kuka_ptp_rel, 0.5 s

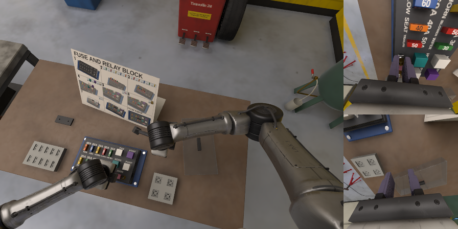R joints 50 19 -86 114 52 -95 25, 338 0 1004, 0 0 -100, 91 -41 0, 35. L joints 27 56 -77 125 39 -78 131, 277 240 925, 0 0 -100, 87 -49 0, 12. Torso joints 537. Base. Head -11 69. Camera 215 -11 1660, 36 -7 -93, -20 -98 0

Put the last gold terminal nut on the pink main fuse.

R: PTP_REL {A1 0.02, A2 0.07, A3 0.01, A4 0.04, A5 0.02, A6 -0.01, A7 -0.03}
L: PTP_REL {A1 -0.41, A2 -0.09, A3 0.07, A4 -0.45, A5 -0.49, A6 1.02, A7 -0.15}
L: GRIP(27.1)
